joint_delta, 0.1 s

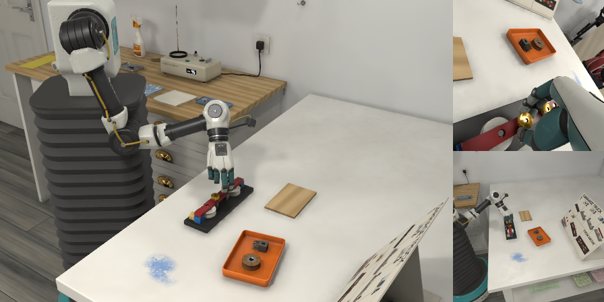R joints 12 0 96 -37 -101 76, 417 -337 60, 0 0 -100, 8 -100 0, 17, tips 13 28 124, 24 60 125, 7 61 124, -10 40 59, -21 40 54. Torso joints 443. Base. Camera 364 -1542 825, 4 88 -47, 100 -4 1

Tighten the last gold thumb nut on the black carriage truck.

R515496477487475540485t508530488i497485494m499486494r500501499l500501499 B500500500
